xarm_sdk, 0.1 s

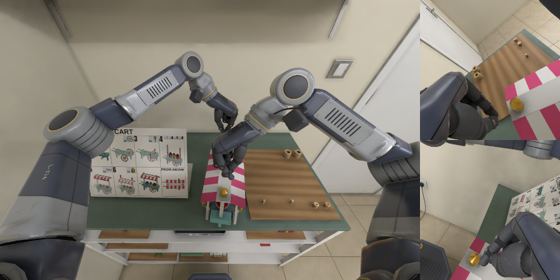R 333 -44 299, -30 1 -95, 4 100 -1, 0, tips 9 54 119, 19 37 119, 6 47 65, -10 43 56, -22 42 51. L 538 -54 283, 0 0 -100, 1 100 0, 0, tips 13 -42 124, 17 -51 125, 6 -45 63, -10 -43 56, -22 -42 51. Base. Head 0 41. Camera 119 -1 609, 75 0 -66, 0 -100 0
right.set_servo_cartesian([333.4, -44.0, 299.2, -179.6, -17.5, 177.7])
right.set_gripper_position(0)
right.move_thumb(8.7, 54.3, 119.3)
right.move_index(19.3, 37.4, 119.0)
right.move_middle(6.3, 46.7, 65.1)
right.move_ring(-10.3, 43.0, 56.2)
right.move_little(-21.6, 41.8, 51.1)
left.set_servo_cartesian([538.5, -53.7, 282.9, 179.9, -0.2, 179.2])
left.set_gripper_position(0)
left.move_thumb(13.1, -42.1, 123.8)
left.move_index(16.7, -50.5, 125.1)
left.move_middle(6.1, -45.1, 62.6)
left.move_ring(-10.2, -42.8, 56.0)
left.move_little(-21.5, -41.8, 50.7)
base.move(0.0, 0.0, 0.0)
head.move(0.0, 41.3)

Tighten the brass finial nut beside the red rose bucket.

right.set_servo_cartesian([330.6, -42.8, 298.5, -180.1, -14.1, 184.3])
right.move_thumb(18.1, 74.6, 108.4)
right.move_index(22.3, 21.8, 109.1)
right.move_middle(6.8, 45.8, 63.8)
right.move_ring(-10.7, 42.5, 55.8)
right.move_little(-21.2, 41.8, 51.1)
left.set_servo_cartesian([537.8, -54.2, 284.3, 179.9, -0.3, 179.2])
left.move_thumb(17.0, -58.5, 117.2)
left.move_index(20.1, -33.9, 117.7)
left.move_middle(6.1, -44.8, 63.2)
left.move_ring(-10.3, -42.2, 56.3)
left.move_little(-21.1, -41.4, 51.4)
base.move(0.0, 0.1, 0.0)
